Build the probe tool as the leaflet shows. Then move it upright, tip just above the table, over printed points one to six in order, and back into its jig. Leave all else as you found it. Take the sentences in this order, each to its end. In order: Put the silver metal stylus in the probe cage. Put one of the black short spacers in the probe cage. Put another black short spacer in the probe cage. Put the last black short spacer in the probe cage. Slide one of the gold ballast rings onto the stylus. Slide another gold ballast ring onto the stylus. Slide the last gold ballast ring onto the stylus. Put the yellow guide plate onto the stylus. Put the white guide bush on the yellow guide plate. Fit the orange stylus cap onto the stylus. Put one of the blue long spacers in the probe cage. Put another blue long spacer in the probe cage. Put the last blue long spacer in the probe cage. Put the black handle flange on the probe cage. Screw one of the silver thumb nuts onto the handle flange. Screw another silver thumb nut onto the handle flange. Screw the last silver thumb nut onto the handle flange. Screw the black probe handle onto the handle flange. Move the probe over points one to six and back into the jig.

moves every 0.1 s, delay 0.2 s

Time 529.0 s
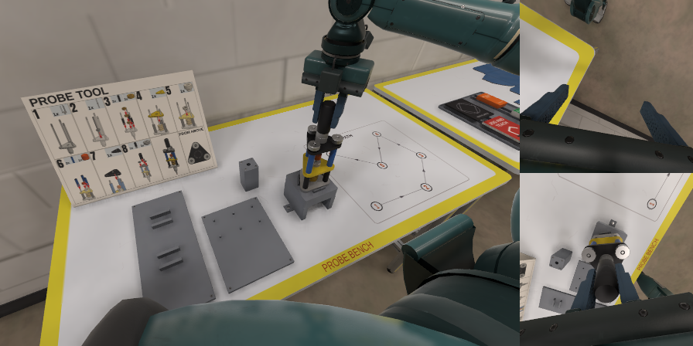C546 R533569358499600500588501452028e597525320 L392597244501600500428500431110e379536171 E474546

R500500500500552500500
R500500500500552500500e500497500
R500500500500552500500
R500500500500552500500
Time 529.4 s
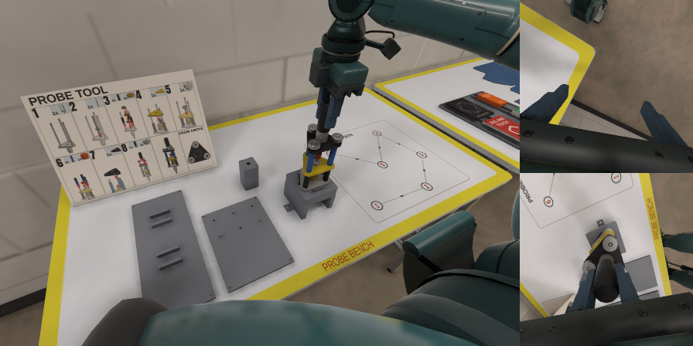C546 R534569358499600500521501402028e597523320 L392596244501600500428500431110e379536171 E474546

R500500500500552500500
R500500500500551500500e500497499
R500499500500551500500
R500499500500552500500
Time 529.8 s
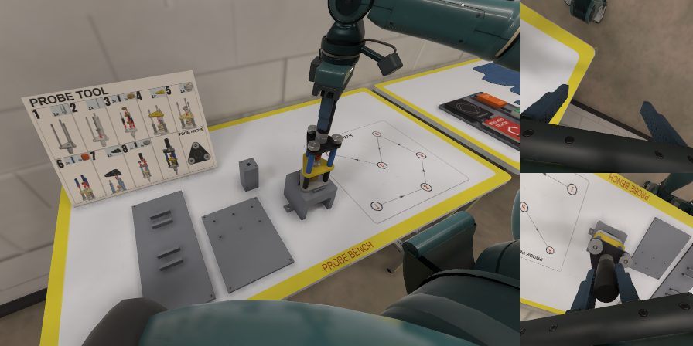C546 R534569357500600501447501415028e597523320 L392597244501600500428500431110e379536171 E474546

R500499500500552500500
R500499500500552500500e500497499
R500499500500552500500
R500499499500552500500
